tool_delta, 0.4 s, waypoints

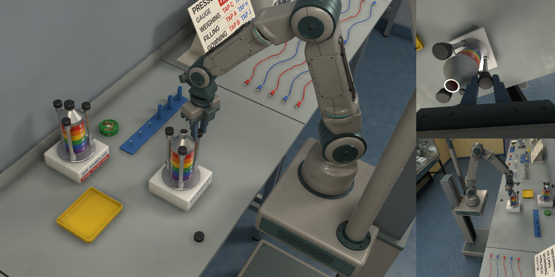R 55 1011 1027, 0 100 0, 74 0 67, 25. Base. Camera 1249, 6 71 70, 100 -8 0

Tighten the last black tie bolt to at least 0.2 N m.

R501499499500500591496 B500500500
